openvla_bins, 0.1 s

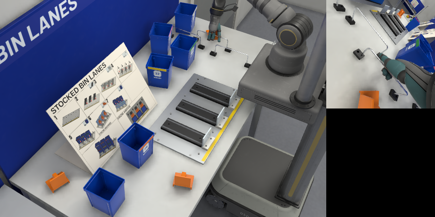R 249 -351 1840, 9 50 86, -44 80 -41, 0, tips 54 80 67, 19 50 74, 4 51 78. Base. Camera 1159, -1 -68 -74

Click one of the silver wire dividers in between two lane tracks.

128 122 122 128 128 128 0 128 128 128 128 127 125 128 126 125 128 128 128
